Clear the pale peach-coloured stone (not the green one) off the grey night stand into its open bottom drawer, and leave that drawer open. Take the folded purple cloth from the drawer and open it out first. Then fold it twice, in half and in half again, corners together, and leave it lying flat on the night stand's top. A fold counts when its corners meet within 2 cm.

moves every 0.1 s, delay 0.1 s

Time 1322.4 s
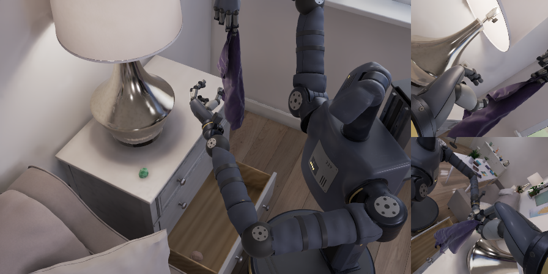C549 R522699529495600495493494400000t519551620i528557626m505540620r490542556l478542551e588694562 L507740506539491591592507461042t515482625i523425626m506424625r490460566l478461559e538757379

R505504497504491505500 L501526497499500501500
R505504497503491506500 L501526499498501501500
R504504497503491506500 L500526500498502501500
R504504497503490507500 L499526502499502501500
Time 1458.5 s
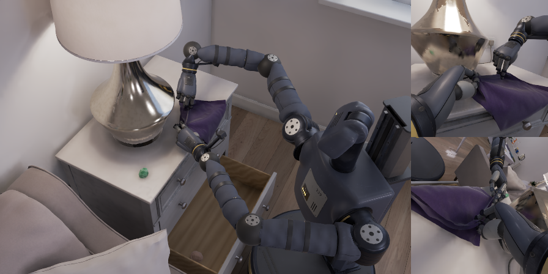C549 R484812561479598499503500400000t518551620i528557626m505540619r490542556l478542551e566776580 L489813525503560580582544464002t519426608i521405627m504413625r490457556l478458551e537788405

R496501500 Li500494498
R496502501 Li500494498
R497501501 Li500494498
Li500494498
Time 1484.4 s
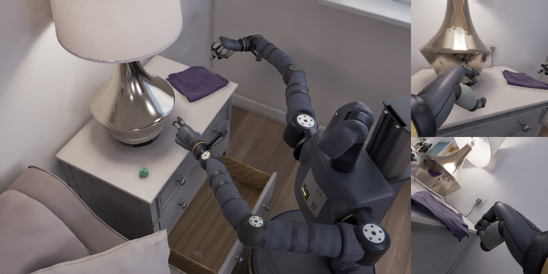C549 R512809634419555479448417480000t521544580i517547624m506544574r490540566l478539559e594792582 L489801518503560580582544464058t511478624i522396625m504413625r490457556l478458551e537777397

R505508504496503508500
R506509504496503508500
R506509505497504509500
R505508505497504509500
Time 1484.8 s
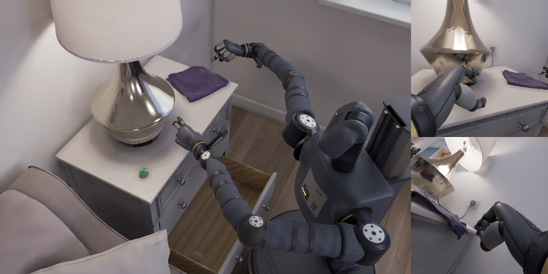C549 R514812636412544480458410487000t521544580i517547624m506544574r490540566l478539559e594799581 L489801518503560580582544464058t511478624i522396625m504413625r490457556l478458551e537777397

R504508504497503508500
R505508504497503508500
R505507504497503507500
R504506503498503506500
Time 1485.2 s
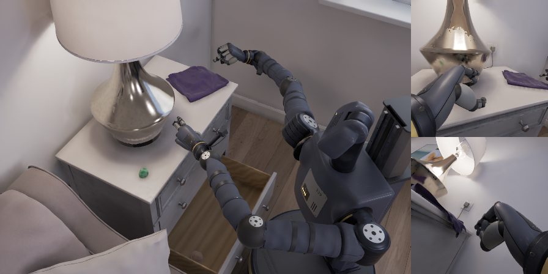C549 R516816638406531483470405493000t521544580i517547624m506544574r490540566l478539559e592807580 L489801518503560580582544464058t511478624i522396625m504413625r490457556l478458551e537777397

R502503501499502504500
R501501500
hold
hold
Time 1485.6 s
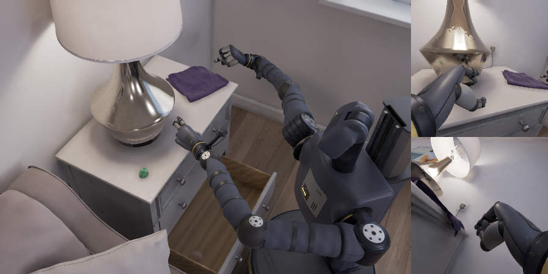C549 R517817639404524485476403496000t521544580i517547624m506544574r490540566l478539559e591810579 L489801518503560580582544464058t511478624i522396625m504413625r490457556l478458551e537777397

R495503503501503500500
R490506505502506500500
R488507506503507501500
R488508507503507501500
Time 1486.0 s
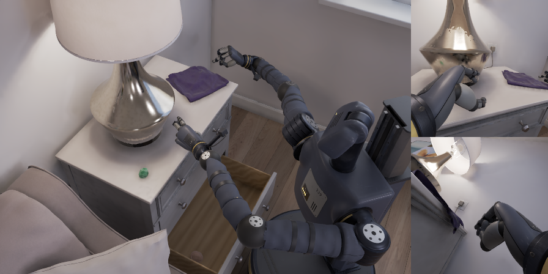C549 R514819641403524491476403496000t521544580i517547624m506544574r490540566l478539559e590811579 L489801518503560580582544464058t511478624i522396625m504413625r490457556l478458551e537777397

R487508507503508501500
R487509507503508501500
R488509507503508501500
R487508507503508500500
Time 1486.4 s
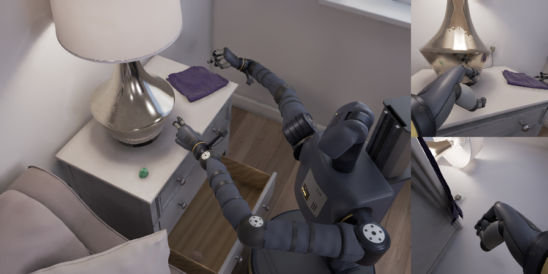C549 R508823644403522504477403494000t521544580i517547624m506544574r490540566l478539559e587814578 L489801518503560580582544464058t511478624i522396625m504413625r490457556l478458551e537777397

R487508507503508500500
R487508507503508501500
R487509507503508501500
R488508507503508501500
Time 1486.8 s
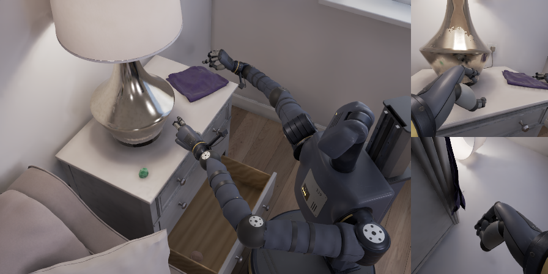C549 R502827648404521517477403492000t521544580i517547624m506544574r490540566l478539559e582817576 L489801518503560580582544464058t511478624i522396625m504413625r490457556l478458551e537777397

R489507506502507500500
R491506505502505500500
R495503503
hold
